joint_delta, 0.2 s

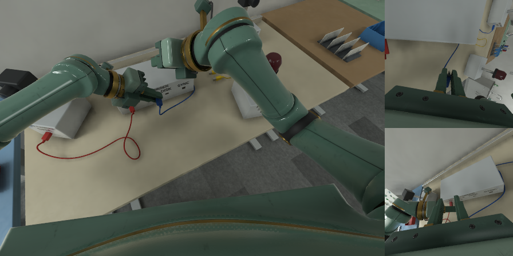R joints 52 14 -43 125 64 -103 88, 489 28 239, 58 59 -57, 38 -81 -45, 26. L joints 60 44 -63 113 91 -64 86, 485 65 114, 22 -67 -71, 10 -71 70, 11. Torso joints 295. Base. Camera 148 -8 512, 47 -6 -88, -12 -99 0

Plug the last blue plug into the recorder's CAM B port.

R507586427478550653545500 L499500500500500500500489 B500500500
